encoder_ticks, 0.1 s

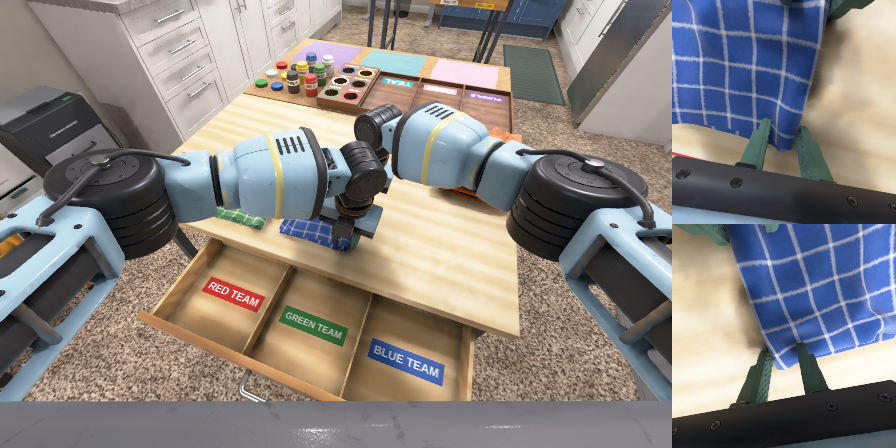R joints 108 6 -93 47 88 -74 -119, 649 -60 775, 4 10 -99, 35 93 10, 30. L joints 109 2 -99 72 80 -82 51, 531 -20 774, 4 9 -100, -35 -93 -9, 31. Torso joints 377. Base. Head 0 53. Camera 198 -1 1271, 61 0 -80, 0 -100 0
3278,2117,987,2582,3046,1206,700,30,3293,2076,925,2866,2955,1110,2626,31,377,0,0,2048,2048,2648

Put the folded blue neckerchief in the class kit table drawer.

3272,2107,993,2562,3050,1214,688,26,3293,2077,917,2863,2947,1105,2624,26,376,0,0,2048,2048,2649
